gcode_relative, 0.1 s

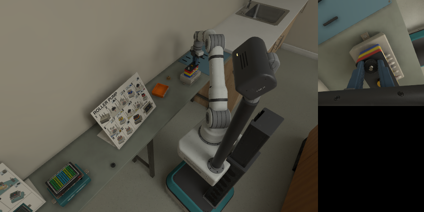R 555 -419 1018, 0 0 -100, -97 26 0, 25. Base. Camera -185 663 1947, 48 -44 -75, -68 -73 0

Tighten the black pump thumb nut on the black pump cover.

G91 G1 X0.0 Y0.0 Z0.0 A0.0 B0.0 C-11.0 S11.5
